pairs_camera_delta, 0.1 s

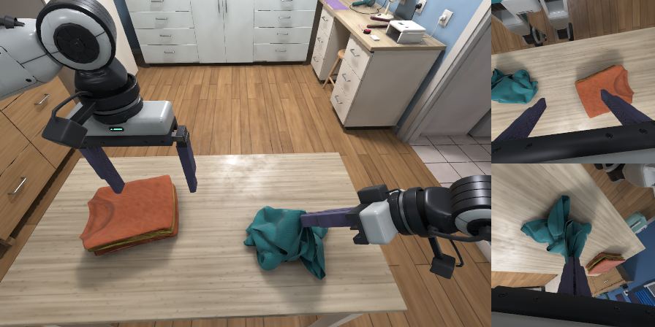R 131 116 468, -60 25 76, -75 17 -64, 2. L -169 39 423, 0 67 74, -100 1 -1, 128. Base. Head -1 48. Camera 1367, 0 -67 -74

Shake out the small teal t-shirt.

R: position x=-14 y=-39 z=-14 rotation rx=+0.1 ry=-0.1 rz=+0.2 grip=-1 | base forward=+0 left=+0 turn_left=+0.0
